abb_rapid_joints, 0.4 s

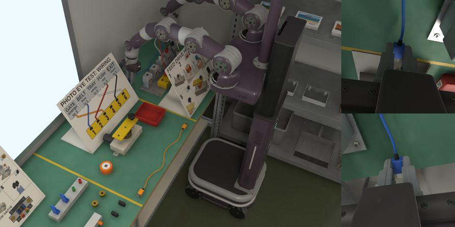R joints 6 71 15 49 -5 43 -93, 594 -260 50, 3 -6 -100, 100 1 3, 17. L joints -6 76 3 58 -15 44 -73, 593 167 53, 2 17 -98, -100 1 -2, 17. Torso joints 810. Base. Camera -303 1448 1456, 31 -61 -73, -89 -46 1
T_ROB_R: MoveAbsJ [6.3,70.9,14.9,49.3,-4.7,42.6,-93.5], vmax, fine, tool0;
T_ROB_R: g_MoveTo 17.0;
T_ROB_L: MoveAbsJ [-6.5,76.1,2.7,57.7,-14.5,43.9,-73.5], vmax, fine, tool0;
T_ROB_L: g_MoveTo 17.0;
Set_torso [809.6];
Set_base [0.0,0.0,0.0];

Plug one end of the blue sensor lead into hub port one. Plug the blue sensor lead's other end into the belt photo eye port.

T_ROB_R: MoveAbsJ [6.9,59.4,14.1,53.6,-3.7,42.3,-94.8], vmax, fine, tool0;
T_ROB_R: g_MoveTo 0.0;
T_ROB_L: MoveAbsJ [-7.3,65.3,1.4,61.8,-15.8,44.1,-71.8], vmax, fine, tool0;
T_ROB_L: g_MoveTo 0.0;
